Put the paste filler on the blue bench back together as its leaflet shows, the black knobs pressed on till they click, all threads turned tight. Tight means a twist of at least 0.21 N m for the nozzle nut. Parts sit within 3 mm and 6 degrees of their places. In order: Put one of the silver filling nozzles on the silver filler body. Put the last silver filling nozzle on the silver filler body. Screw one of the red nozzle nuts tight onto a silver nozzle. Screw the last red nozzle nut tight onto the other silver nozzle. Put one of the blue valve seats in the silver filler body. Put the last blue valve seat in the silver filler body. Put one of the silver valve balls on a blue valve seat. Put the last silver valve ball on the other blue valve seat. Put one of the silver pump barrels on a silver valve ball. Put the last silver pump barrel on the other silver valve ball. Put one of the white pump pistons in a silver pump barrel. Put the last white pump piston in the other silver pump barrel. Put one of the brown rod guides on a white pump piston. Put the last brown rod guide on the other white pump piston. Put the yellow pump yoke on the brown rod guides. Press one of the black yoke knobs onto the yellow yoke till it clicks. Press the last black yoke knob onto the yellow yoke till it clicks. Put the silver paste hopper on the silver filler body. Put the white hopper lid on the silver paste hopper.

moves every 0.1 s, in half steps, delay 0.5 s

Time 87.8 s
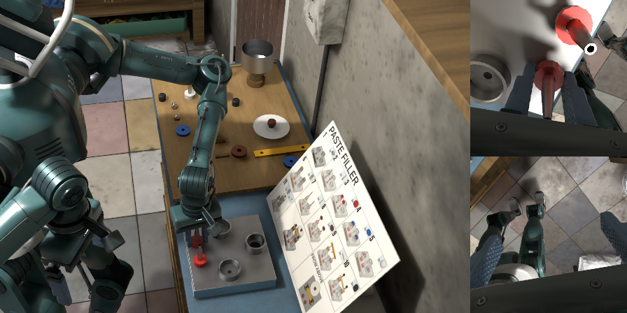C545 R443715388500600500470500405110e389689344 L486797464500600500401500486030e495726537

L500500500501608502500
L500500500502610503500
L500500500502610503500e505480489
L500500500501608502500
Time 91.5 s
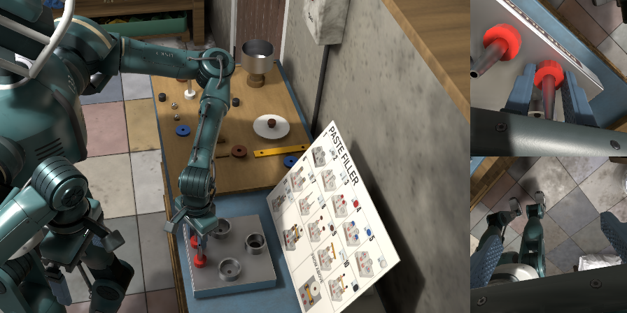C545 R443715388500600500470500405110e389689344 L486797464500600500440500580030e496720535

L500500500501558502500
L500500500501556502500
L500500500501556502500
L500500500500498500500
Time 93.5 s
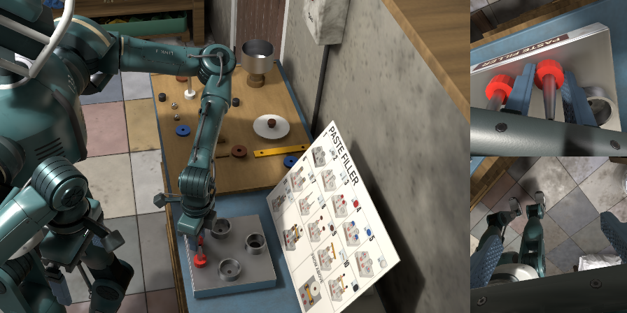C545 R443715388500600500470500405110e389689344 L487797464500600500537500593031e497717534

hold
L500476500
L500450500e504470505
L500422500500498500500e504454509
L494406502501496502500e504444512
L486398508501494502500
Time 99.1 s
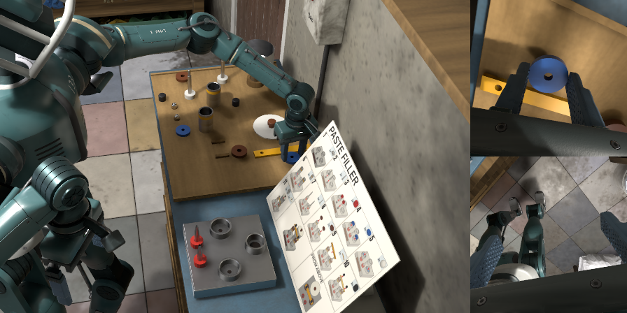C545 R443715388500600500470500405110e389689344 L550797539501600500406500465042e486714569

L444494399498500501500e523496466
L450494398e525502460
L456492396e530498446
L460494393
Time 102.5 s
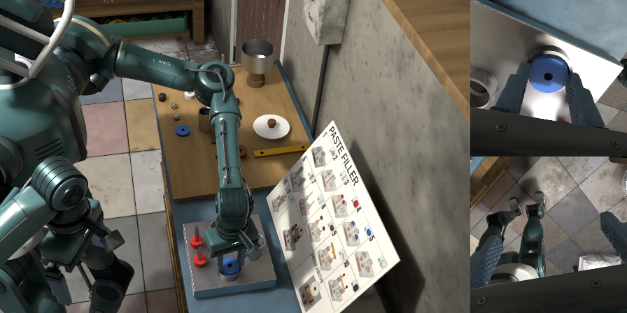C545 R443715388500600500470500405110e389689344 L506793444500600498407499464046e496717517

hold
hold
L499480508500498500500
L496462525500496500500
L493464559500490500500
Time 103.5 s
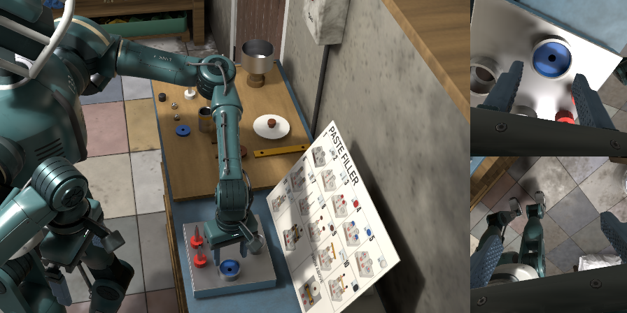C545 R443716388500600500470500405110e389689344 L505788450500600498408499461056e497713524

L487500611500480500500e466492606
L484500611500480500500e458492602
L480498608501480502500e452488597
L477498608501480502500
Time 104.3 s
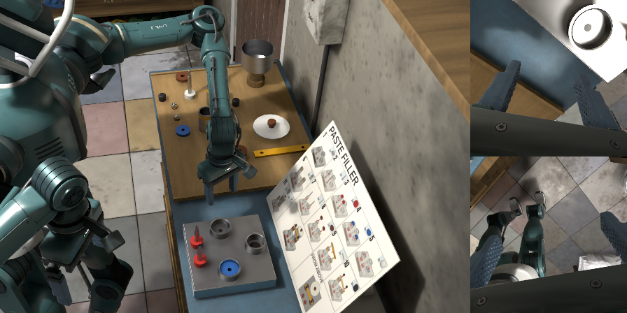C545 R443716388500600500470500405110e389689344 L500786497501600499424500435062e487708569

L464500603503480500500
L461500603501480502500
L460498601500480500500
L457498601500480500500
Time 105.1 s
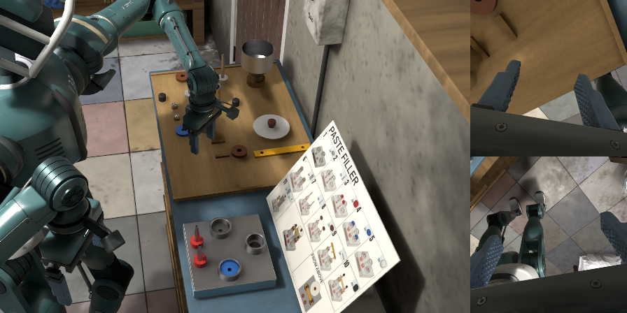C545 R443715388500600500470500405110e389689344 L487785543501600500447500415062e447706602

L470528568501486502500e444494498
L484536539501492502500
L495526516
hold
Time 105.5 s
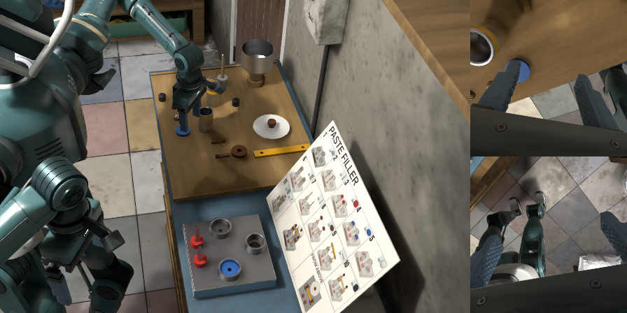C545 R443715388500600500470500405110e389689344 L478785564500600500460500408062e420705607

hold
hold
L501516502
L501534502
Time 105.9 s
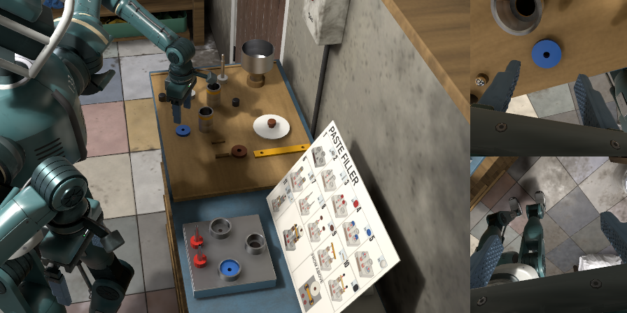C545 R443715388500600500470500405110e389689344 L473791574500600500467500406062e413704606

L501548502
L502554499
L500550500
L498540501502500499500
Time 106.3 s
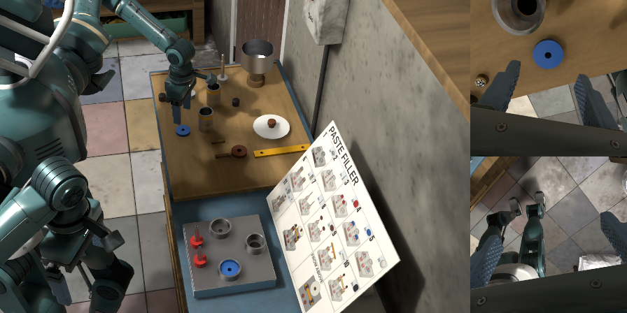C545 R443715388500600500470500405110e389689344 L473792575500600500467500406062e414704606

L500522500
hold
L500500500
hold
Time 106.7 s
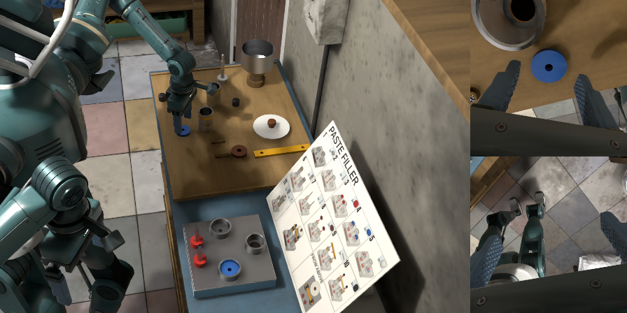C545 R443715388500600500470500405110e389689344 L474803575500600500467500406062e422704607

L500500500500500500460
L500500500500500500460
L500500500500500500460
L500500500500500500460
L500500500500500500490
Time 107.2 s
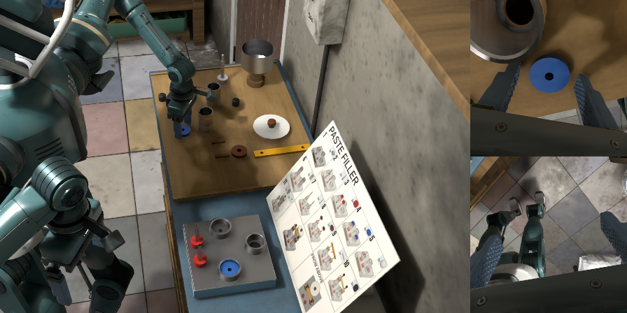C545 R443715388500600500470500405110e389689344 L474806575500600501467501406062e424704607

L500500500500500500490
L502496499500500500490
L503480493
L506464481
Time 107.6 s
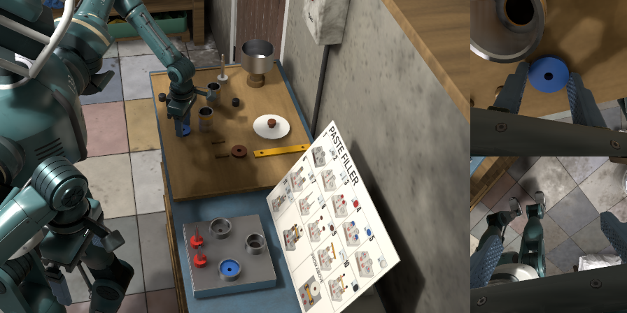C545 R443715388500600500470500405110e389689344 L474806575500600501467501406043e424704607

L512460452
L521466423
L528474406
L528482403
L527484401
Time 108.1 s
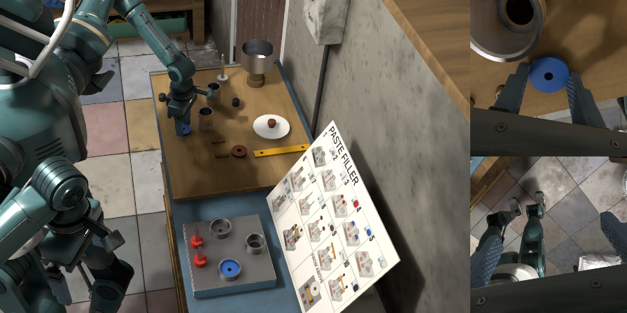C545 R443715388500600500470500405110e389689344 L474803574500600501467501406043e422704607

L527486401
L529484400
L527484401e605502451
L527486401
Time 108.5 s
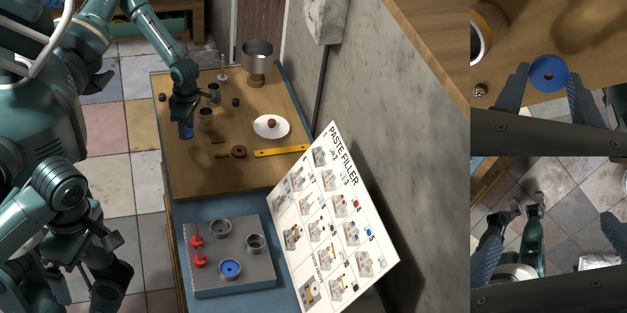C545 R443715388500600500470500405110e389689344 L478796557500600501467501406043e436706605

L528486403
L527486401
L527484401
L527484401e575494413
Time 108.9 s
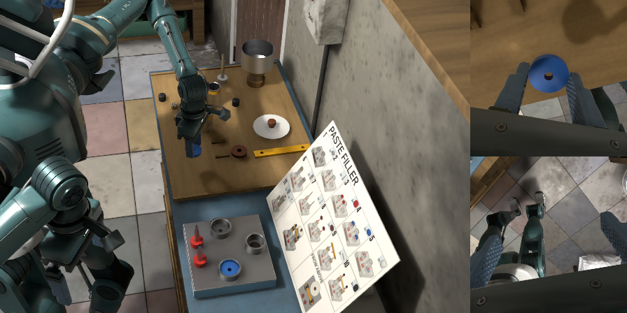C545 R443715388500600500470500405110e389689344 L484793535500600500467500406043e459708597

L529486400e567494412
L530486402
L527486401
L527492401
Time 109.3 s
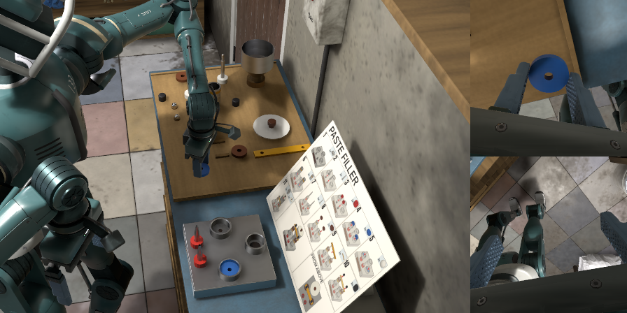C545 R443715388500600500470500405110e389689344 L490790514500600500467500406043e478708581

L526502407
L519520434499500498500
L511530465
L503524488
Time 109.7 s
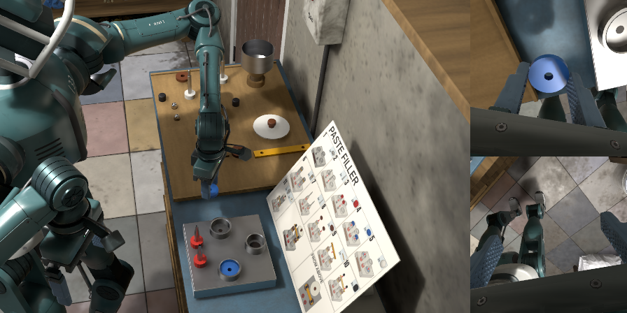C545 R443716388500600500470500405110e389689344 L495787493499600500467500406043e491707561

hold
hold
L500500500
hold
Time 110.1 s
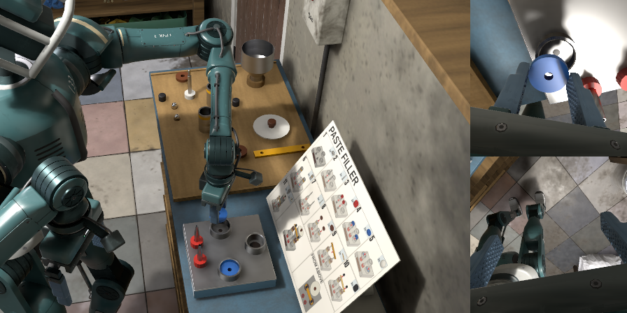C545 R443716388500600500470500405110e389689344 L500789476499600500467500406043e496711547

L503504500
L504508502
L503512500
L503512500
L500510500
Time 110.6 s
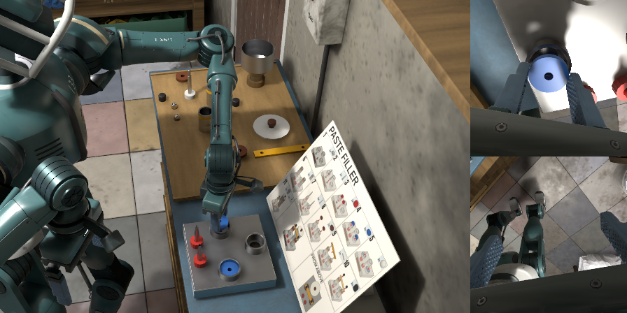C545 R443715388500600500470500405110e389689344 L500791475500600499467499406043e496712547

L500506500
hold
hold
L500500500500500500513
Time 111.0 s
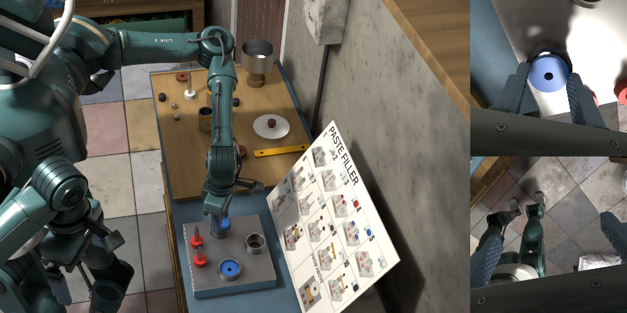C545 R443715388500600500470500405110e389689344 L501793475500600500467499406043e496713546

L500498500
hold
hold
hold
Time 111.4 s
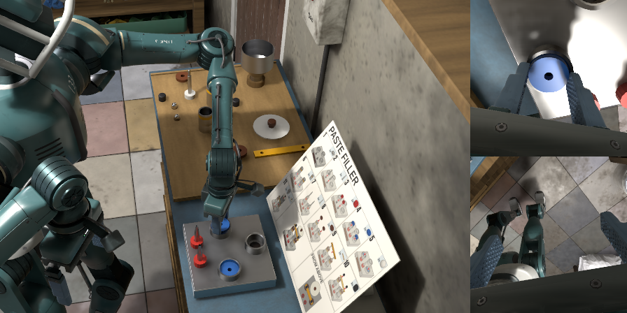C545 R443715388500600500470500405110e389689344 L501794475500600500467499406043e496713546

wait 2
L495480511
L493462527501500502500
L485464561502498503500
L474480590502496506500
L470492608502494506500e458484602
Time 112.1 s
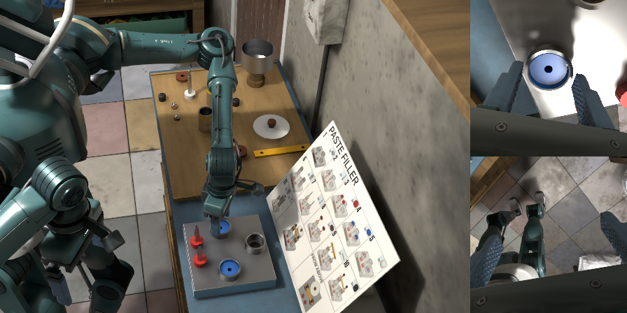C545 R443715388500600500470500405110e389689344 L501794475500600500467499406056e496713546

L469498611502494506478e450484598
L469500611502496506500
L469502611502496506500
L469502611503494508500
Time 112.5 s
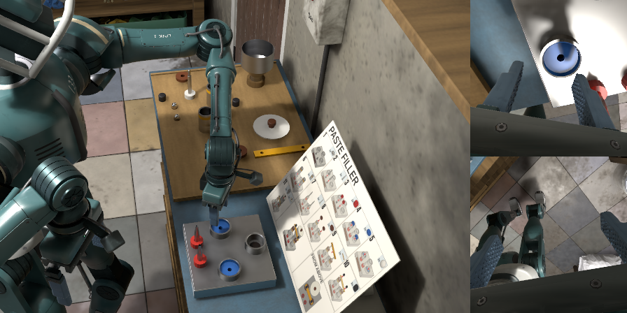C545 R443716388500600500470500405110e389689344 L498788484498600501468500405056e492709558

L468502610503494508500
L470500608502496506500
L470500608502496506500
L470500608502496506500
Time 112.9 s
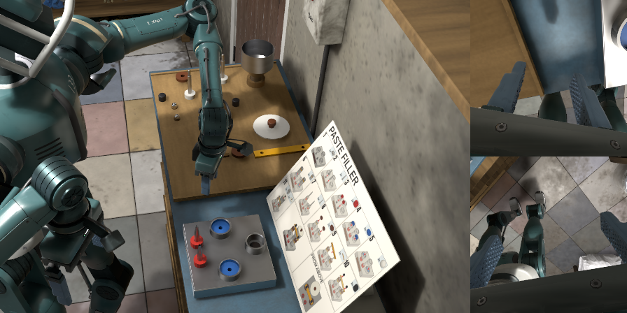C545 R443716388500600500470500405110e389689344 L492787508495600501471499404042e479707580

L471502610502496506500
L471502610502494506500
L470500608503494508500e400498526
L470500608503496508500e405500519
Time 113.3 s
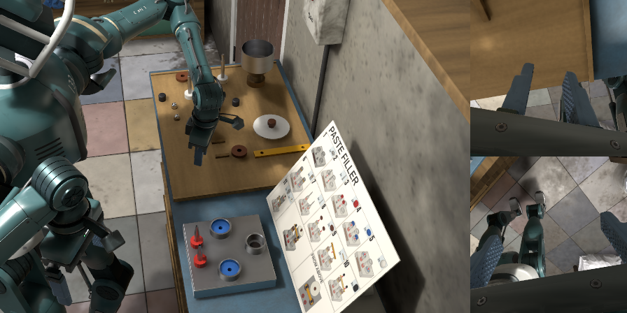C545 R443715388500600500470500405110e389689344 L486787532490599502475499403034e459707597

L471502610502496506500e408502513
L469502611502494506500e420498506
L472504604502496506500
L477512581502498503500
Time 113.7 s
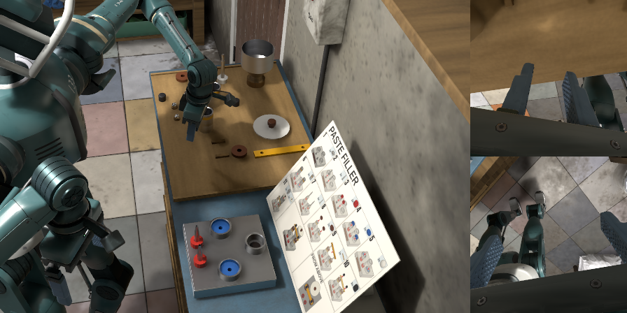C545 R443715388500600500470500405110e389689344 L480787555486599503479499402034e436706605

L486520552502498503500
L494514526
L499506508
hold
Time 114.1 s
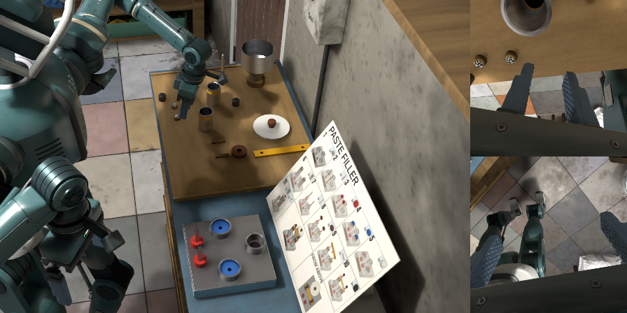C545 R443715388500600500470500405110e389689344 L473788579481598503482500402034e419705607

hold
L498516501
L496532501
L491548501
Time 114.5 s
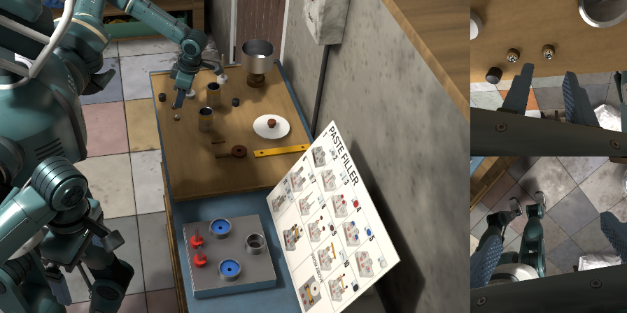C545 R443715388500600500470500405110e389689344 L471790589479598503483500401034e417705607

Re500500500 L488554501e517506500
L490550503
L491538501
L496522501
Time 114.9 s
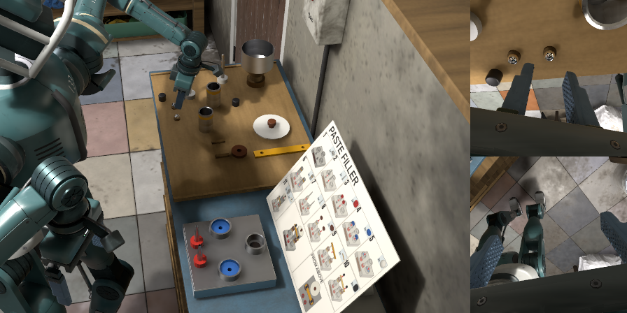C545 R443715388500600500470500405110e389689344 L470794589479598504483500401034e418705607

hold
L500500500
hold
L500500500500500500466
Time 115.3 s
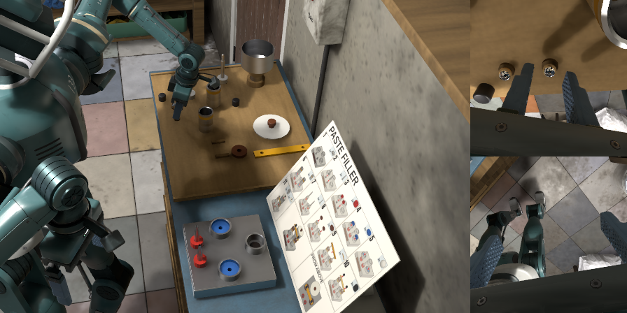C545 R443715388500600500470500405110e389689344 L468804590479598504483500401034e423705607

hold
hold
hold
hold
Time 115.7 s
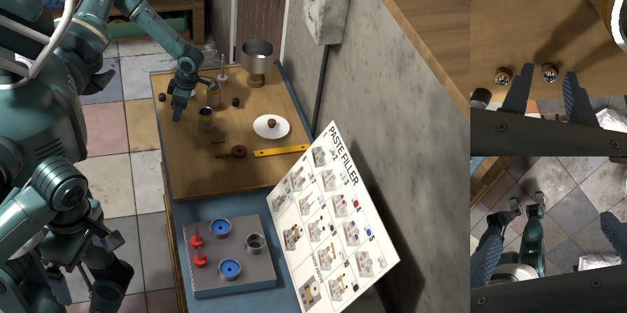C545 R443715388500600500470500405110e389689344 L468805590479598504483500401034e423705607

hold
L500496497
L503478490
L505462476
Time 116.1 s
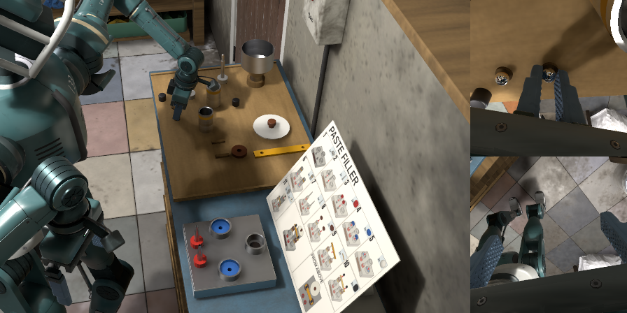C545 R443715388500600500470500405110e389689344 L468805589479598504483500401014e423705607

L513462443
L524470411500500500500
L531480396
L531486393
L529490393
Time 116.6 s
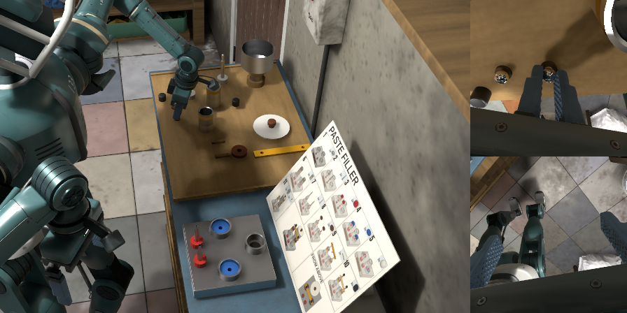C545 R443715388500600500470500405110e389689344 L469802588479598504483500401014e421705607

L529490393
L529490393
L530490392500500500500e605502458
L530490392e606498445
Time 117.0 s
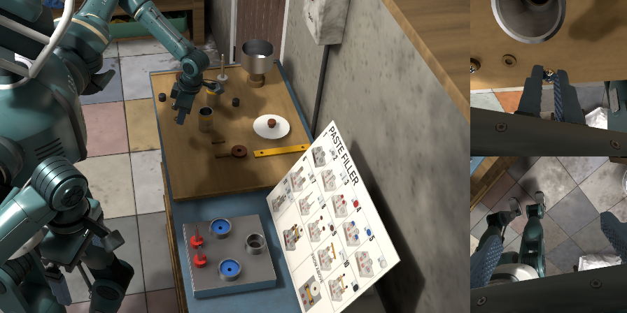C545 R443715388500600500470500405110e389689344 L473796569479598504483501401014e434706605

L531488393e602494436
L530490394499500498500e591496431
L530490392e585500423
L532490390
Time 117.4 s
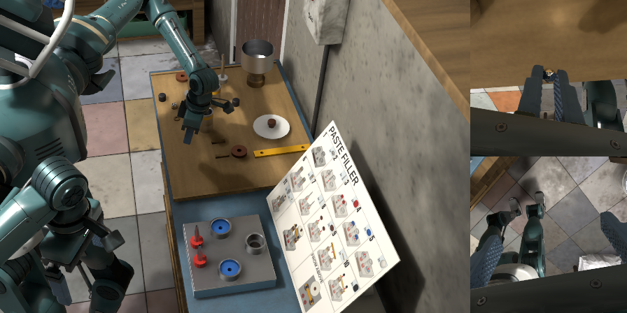C545 R443715388500600500470500405110e389689344 L479794546479598504483500401014e456707598

L530490392500500500500
L530488392
L529490393
L531490393e545500406
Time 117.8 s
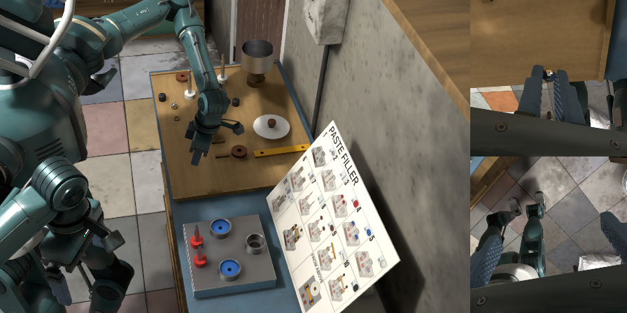C545 R443715388500600500470500405110e389689344 L486792523479598504483500401014e476706583

L531490393499500498500e539498397
L532488390
L530488392
L530488392
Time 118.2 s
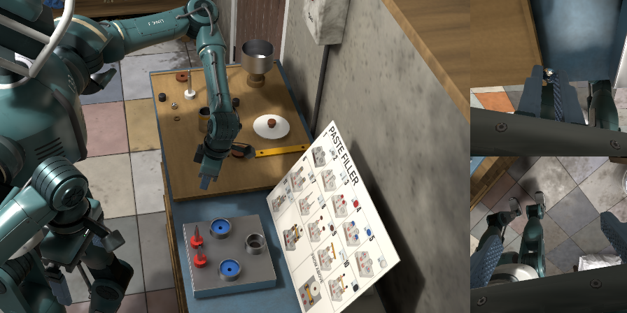C545 R443715388500600500470500405110e389689344 L492790499479598504483501401014e490708563

L530490392
L529496393
L528506398e491510393
L520522426e488516415
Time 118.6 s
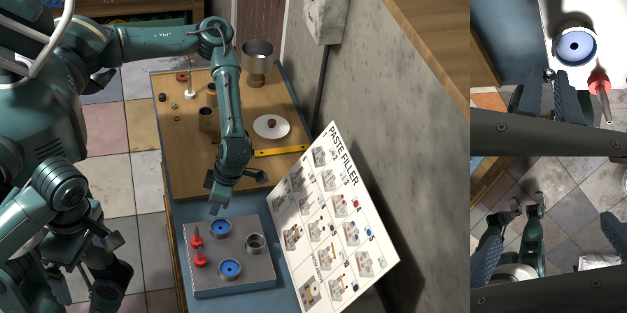C545 R443716388500600500470500405110e389689344 L498787476479598504483500401014e497708541

L514532458
L507526485
hold
L501502502500500497500
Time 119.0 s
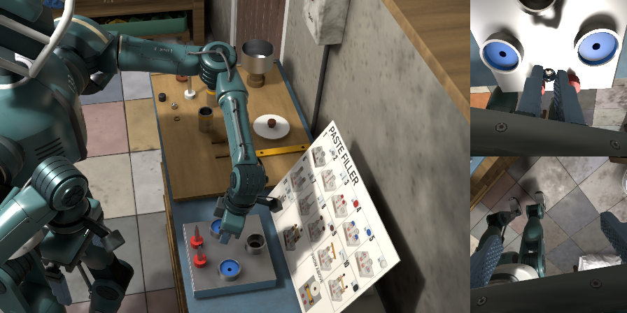C545 R443715388500600500470500405110e389689344 L504786453478598504483500401014e497711518

hold
hold
L500500500
L499504498
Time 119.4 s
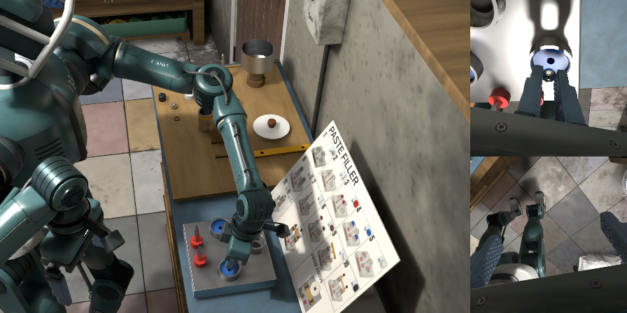C545 R443715388500600500470500405110e389689344 L506791445479598504483500401014e495715511

L497508500
L497510500
L498512501
L500512500
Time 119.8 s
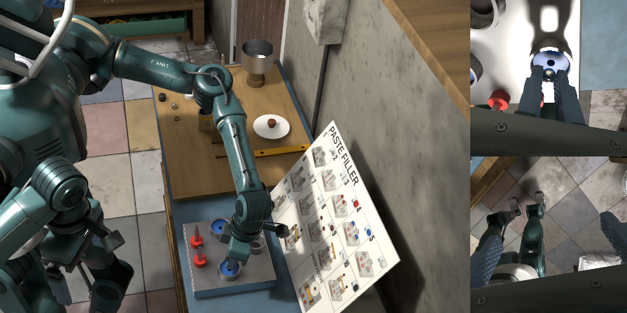C545 R443715388500600500470500405110e389689344 L506791445480598504483500401014e495714511

L500512500
L500510500
L500510500
L500506500
